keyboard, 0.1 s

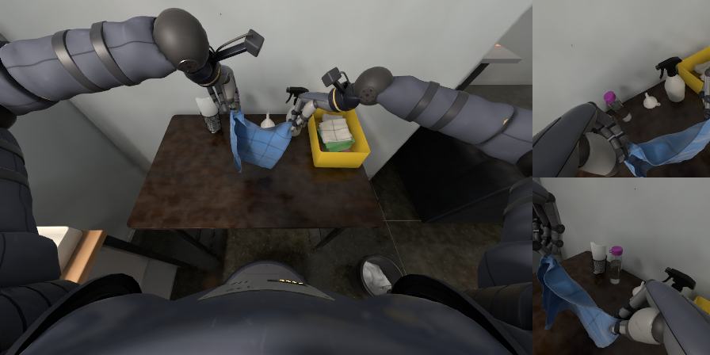R 80 369 423, -49 86 -17, -35 -2 94, 0, tips 15 41 126, 22 51 126, 4 49 127, -13 47 121, -27 49 109. L -84 300 413, 15 99 2, 7 1 -100, 0, tips 16 -43 122, 20 -57 125, 4 -55 124, -13 -52 121, -27 -54 109. Base. Head 0 57. Camera 1300, 0 84 54, 100 0 0

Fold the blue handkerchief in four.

R> d2 r5 s4 i2 e1 l3 L> a2 f3 s2 i1 e2
